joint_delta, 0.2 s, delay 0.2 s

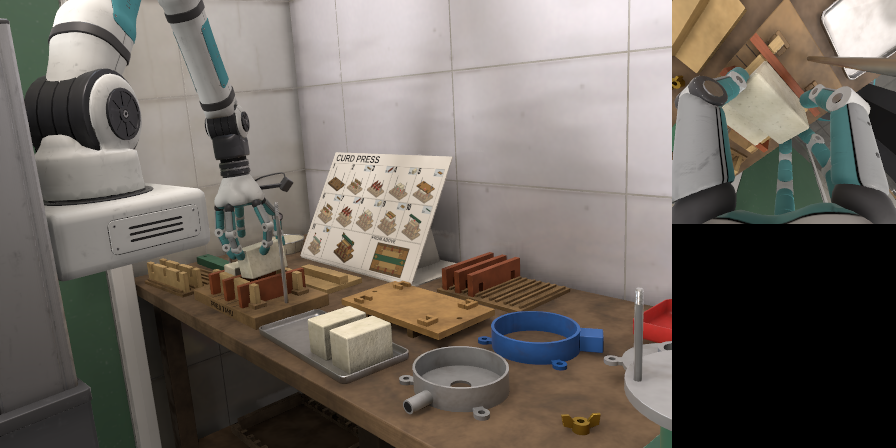R joints -31 26 126 -8 30 -132, 418 197 131, 1 -8 -100, -99 16 -2, 72, tips 0 -73 148, 41 -13 147, 13 24 151, -17 26 152, -111 -36 130. Torso joints 754. Base. Camera -243 -822 423, 65 73 -21, 73 -68 -9

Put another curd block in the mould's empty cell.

R506503505533487465485t500517502i500499500m501487496r499490497l499500499 B500500500
